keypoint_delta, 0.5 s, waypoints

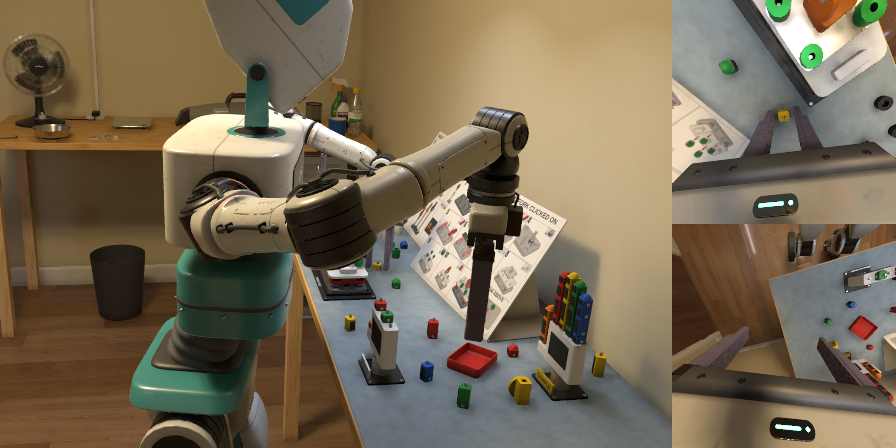R 223 436 929, 0 100 0, 23 0 97, 128. L 142 686 1718, 0 100 0, -95 0 32, 36. Base. Camera 1553, 2 32 95, 100 -5 0

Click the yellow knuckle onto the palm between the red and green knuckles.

R499500500502501500501500500 L501488499532500491464501514 B500500500
